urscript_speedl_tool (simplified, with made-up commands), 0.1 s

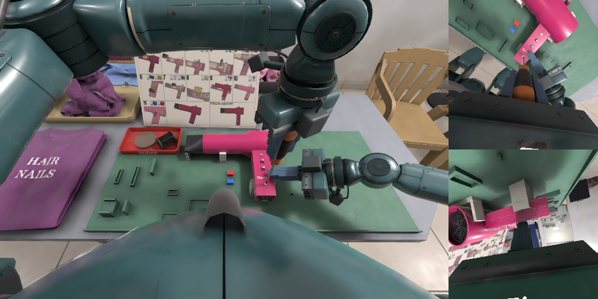R 124 416 250, -86 46 24, -27 0 -96, 0. L 107 277 224, 0 100 0, 90 0 44, 29. Base. Head 0 52. Camera 509, 0 78 62, 100 0 0

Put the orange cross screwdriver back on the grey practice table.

right: speedl(in_tool([0.000, 0.000, 0.000, 0.00, 0.00, 0.00]), a=5)
right: rq_move(255)
left: speedl(in_tool([0.003, -0.002, -0.016, 0.00, 0.00, 0.00]), a=5)
left: rq_move(255)
set_base([0.000, 0.000, 0.00])
set_head([0.00, 0.00])
